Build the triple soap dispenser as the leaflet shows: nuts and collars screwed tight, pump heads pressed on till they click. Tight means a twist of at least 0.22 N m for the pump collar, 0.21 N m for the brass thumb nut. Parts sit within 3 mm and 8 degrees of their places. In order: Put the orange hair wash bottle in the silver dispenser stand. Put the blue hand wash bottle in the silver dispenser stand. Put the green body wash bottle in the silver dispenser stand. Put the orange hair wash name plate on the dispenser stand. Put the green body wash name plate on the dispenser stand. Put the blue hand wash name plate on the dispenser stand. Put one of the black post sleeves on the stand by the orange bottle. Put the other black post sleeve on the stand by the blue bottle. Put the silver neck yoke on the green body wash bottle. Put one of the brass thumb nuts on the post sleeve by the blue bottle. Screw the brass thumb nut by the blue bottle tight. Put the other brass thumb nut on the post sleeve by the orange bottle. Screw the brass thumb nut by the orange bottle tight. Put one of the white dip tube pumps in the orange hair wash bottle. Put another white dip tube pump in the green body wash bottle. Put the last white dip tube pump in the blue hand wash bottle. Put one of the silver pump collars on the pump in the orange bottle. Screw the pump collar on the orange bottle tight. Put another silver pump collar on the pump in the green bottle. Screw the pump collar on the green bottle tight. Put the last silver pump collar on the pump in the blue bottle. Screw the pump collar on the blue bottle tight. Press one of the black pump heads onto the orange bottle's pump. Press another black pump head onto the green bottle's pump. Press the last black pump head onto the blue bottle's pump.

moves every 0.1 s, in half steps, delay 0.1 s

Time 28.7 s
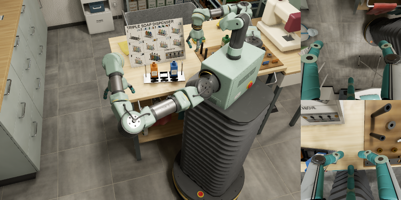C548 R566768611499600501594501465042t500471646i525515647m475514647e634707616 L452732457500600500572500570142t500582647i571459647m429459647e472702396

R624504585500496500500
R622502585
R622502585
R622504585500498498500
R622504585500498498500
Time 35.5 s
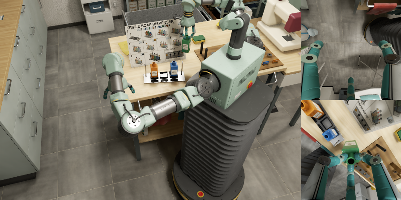C548 R545742603500600500583500555017t500483646i515508646m486507645e616693615 L452732457500600500572500570142t500582647i571459647m429459647e472701396

R377492421500462500500
R377496421500462502500
R383502424500464502500
R405514438500470502500
R431524452500476502500
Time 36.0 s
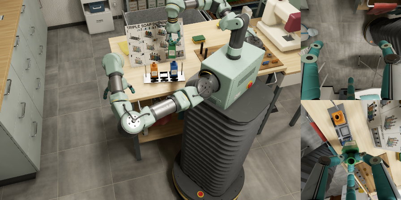C548 R521742588501600500567499575017t500483646i515508646m487508645e590690608 L452732457500600500572500570142t500582647i571459647m429459647e472701396

R454538470500484502500
R465550480500488502500
R476568487
R481582492500494500500
R491592495
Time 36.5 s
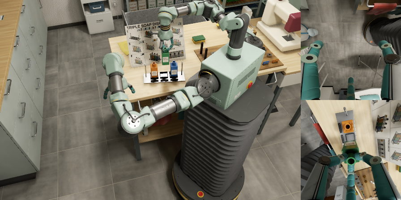C548 R511752582500600500559499581017t500483646i515508646m487508645e579694604 L452732457500600500572500570142t500582647i571459647m429459647e472701396

R498594498e490574503
R502586498e494568503
R504574498
R504550498500500502500
hold
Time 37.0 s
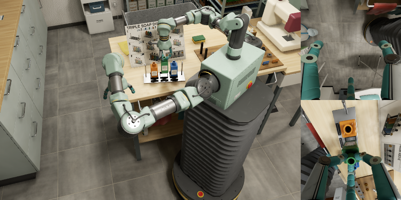C548 R510769582501600500558499582017t500483646i515508646m487508645e577706604 L452732457500600500572500570142t500582647i571459647m429459647e472702396

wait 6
R504496501
hold
hold
R502508504498500502500
R499520504499498504500
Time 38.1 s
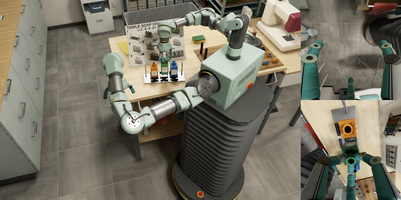C548 R510771582500600500558500582017t500483646i515508646m487508645e577709604 L452732457500600500572500570142t500582647i571459647m429459647e472702396

R499528504
R500528502
R502530502500500502500
R504528499500500502500
R502520500t501514493m515493493
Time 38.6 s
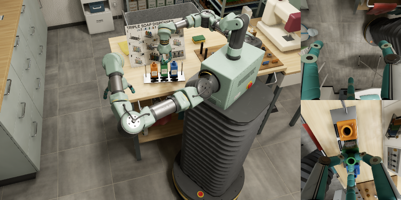C548 R509776582498600500557501582017t500483646i515508646m487508645e578712604 L452732457500600500572500570142t500582647i571459647m429459647e472702396

R502510500
hold
R504500499
hold
Rt501515492i481487487m516493491
Rt501512494i484489491m513494493
Rt500504498i494496497m505498498
R506500499t500499500i500501500m499500500
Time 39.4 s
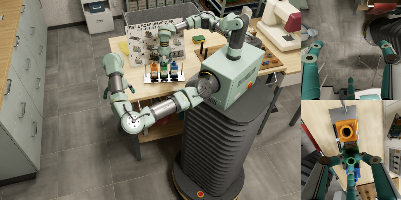C548 R509779582498600500557501582017t500483646i515508646m487508646e578714605 L452732457500600500572500570142t500582647i571459647m429459647e472702396

Rt500498500i502501500m498501500
R506498499t500497500i502502500m497502500
R504482499t500496500i503502500m496502500
R504462499t500490501i508505500m491506501
R504444499t500492501i507504500m491505501
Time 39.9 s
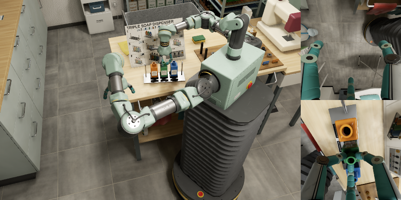C548 R510778582498600500557501582026t500479646i519510647m483510646e578714605 L452732457500600500572500570142t500582647i571459647m429459647e472702396

R504440499
R504454501
R504472501
hold
hold
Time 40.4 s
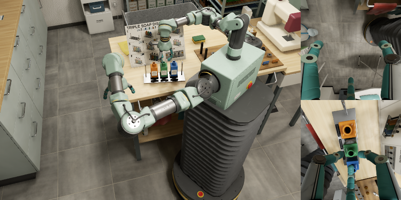C548 R510770582498600500557501582041t500472647i525514647m475514647e578708605 L452732457500600500572500570142t500582647i571459647m429459647e472702396

hold
hold
hold
B498497500
B494491500
B489485500
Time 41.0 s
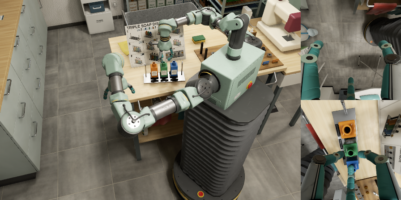C548 R510770582498600500557501582042t500472647i525514647m475514647e579708605 L452732457500600500572500570142t500582647i571459647m429459647e473702396

B485479500
B481473499
B478468499
R504498499 B474463500
B471458500
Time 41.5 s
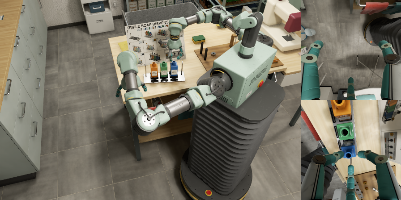C548 R528769585498600500557501582042t500472647i525514647m475514647e594708608 L470732460500600500572500569142t500582647i571459647m429459647e487702399

B467453499
B465450499
B463447500
B461444500
B459442499
